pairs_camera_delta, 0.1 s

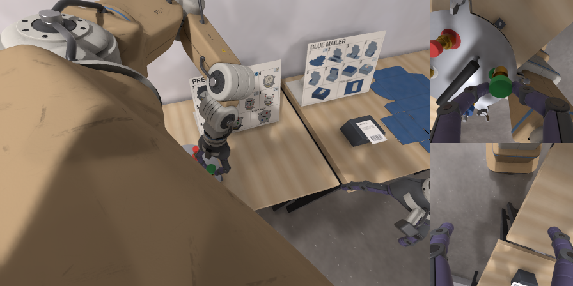R 369 161 430, 0 50 87, -57 -71 41, 126, tips 0 -74 146, 0 74 147. L -11 83 588, -8 64 77, 88 41 -25, 24, tips 0 20 145, 0 -21 146. Base. Head 55 60. Camera 792, 0 -50 -87

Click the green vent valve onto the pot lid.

R: position x=+0 y=+0 z=+0 rotation rx=+0.1 ry=+0.0 rz=+0.0 | L: position x=-20 y=+20 z=-2 rotation rx=-0.3 ry=-0.3 rz=+0.2 grip=-15 thumb thumb_x=+0 thumb_y=-23 thumb_z=-11 index index_x=+0 index_y=+36 index_z=-19
